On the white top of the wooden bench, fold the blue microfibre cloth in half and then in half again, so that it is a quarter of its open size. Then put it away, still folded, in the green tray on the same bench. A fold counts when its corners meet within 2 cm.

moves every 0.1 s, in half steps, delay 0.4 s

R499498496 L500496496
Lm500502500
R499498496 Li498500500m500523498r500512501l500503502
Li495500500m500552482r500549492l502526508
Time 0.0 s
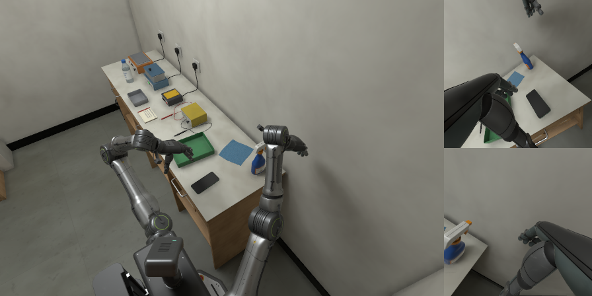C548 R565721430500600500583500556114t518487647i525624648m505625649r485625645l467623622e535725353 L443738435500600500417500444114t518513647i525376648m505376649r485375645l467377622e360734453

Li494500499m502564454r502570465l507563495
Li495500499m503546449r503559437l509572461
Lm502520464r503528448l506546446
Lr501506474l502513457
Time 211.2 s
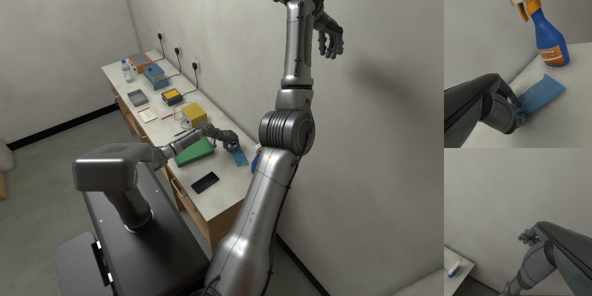C548 R565603430500600500583500556114t518487647i525624648m505625649r485625645l467623622e535608353 L509792504515599504404516476004t518460648i519426649m507448589r488452579l475454571e410740445

Lt500496500i500505500
Lt500496500i500505500
Lt500496500i501506500
Lt500495500i501507499
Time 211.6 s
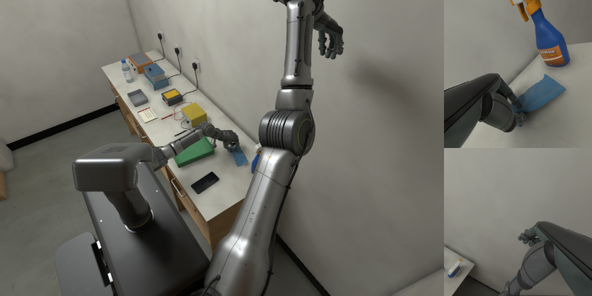C548 R565603430500600500583500556114t518487647i525624648m505625649r485625645l467623622e535608353 L509792504515599504404516476000t518456648i519431649m507448589r488452579l475454571e410740445

Lt500494500i501508499
Lt501492499i501505498
Lt502485495i503516495m500500498r500500499l500500499
Lt504471488i506529488m501500496r500500496l500500497
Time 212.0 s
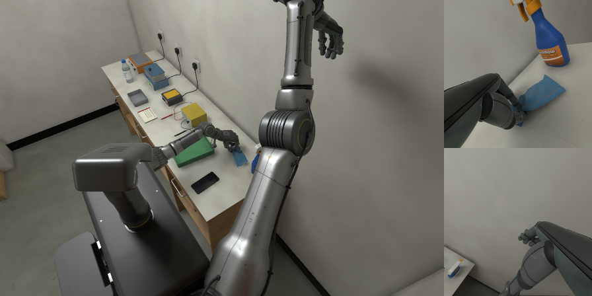C548 R565603430500600500583500556114t518487647i525624648m505625649r485625645l467623622e535608353 L509792504515599504404516476000t517454649i519434650m507448589r488452579l475454571e410740445

Lt506458480i508540479l501500497
Lm500500496r500500496l501499497
Lt506459480m500500496r500500497l501499497
Lm500500496r500500497l501499497
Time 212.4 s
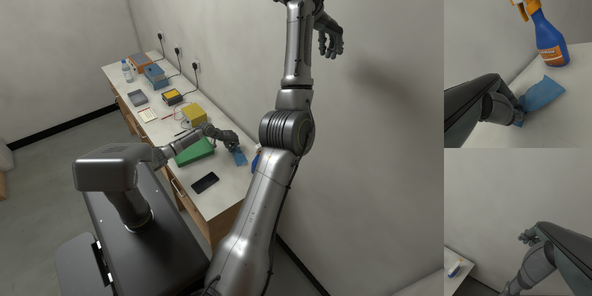C548 R565603430500600500583500556114t518487647i525624648m505625649r485625645l467623622e535608353 L509792504515599504404516476000t517454650i520437650m507448588r488452578l475454571e410740445

Lm500500496r500499497l500499497
Lm500500496r500499497l500500497
Lr500499497l500500497
Lm500500497r500499497l500499497
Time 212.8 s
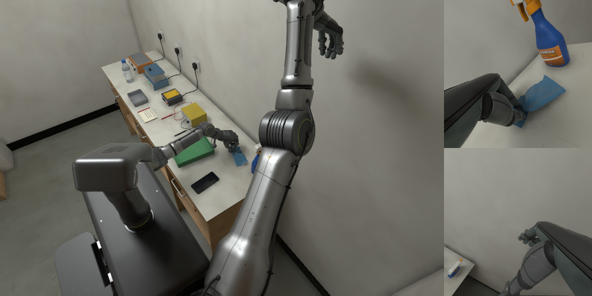C548 R565603430500600500583500556114t518487647i525624648m505625649r485625645l467623622e535608353 L509792504515599504404516476000t517453649i519437650m507448582r488452573l475453566e410740445

Lm500499497r500499497
hold
Lm500499498r499499498l500499499
Lr499498499
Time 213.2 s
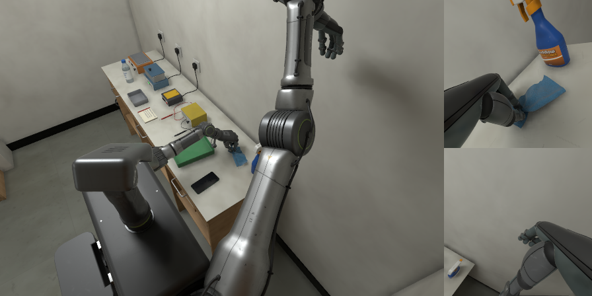C548 R565603430500600500583500556114t518487647i525624648m505625649r485625645l467623622e535608353 L509792504515599504404516476000t517453649i519437650m508448578r488451570l475452563e410740445

hold
hold
hold
hold
